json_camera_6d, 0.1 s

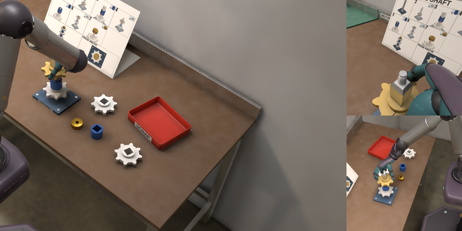R -427 -172 1670, -62 44 65, 23 -69 69, 75, tips 16 1 126, 23 90 125, 7 93 125, -10 43 56, -22 42 51. Camera 1320, 15 -67 -73
{"arm": {"position": [-0.427, -0.172, 1.670], "rotation": [-0.747, -0.580, -0.325, 0.234, -0.686, 0.689], "gripper": 0.075, "thumb": [0.016, 0.001, 0.126], "index": [0.023, 0.090, 0.125], "middle": [0.007, 0.093, 0.125], "ring": [-0.010, 0.043, 0.056], "little": [-0.022, 0.042, 0.051]}}

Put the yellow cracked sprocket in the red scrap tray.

{"arm": {"position": [-0.425, -0.182, 1.659], "rotation": [-0.747, -0.579, -0.326, 0.233, -0.688, 0.687], "gripper": 0.061, "thumb": [0.015, 0.013, 0.127], "index": [0.023, 0.082, 0.126], "middle": [0.006, 0.083, 0.124], "ring": [-0.010, 0.044, 0.055], "little": [-0.021, 0.041, 0.052]}}
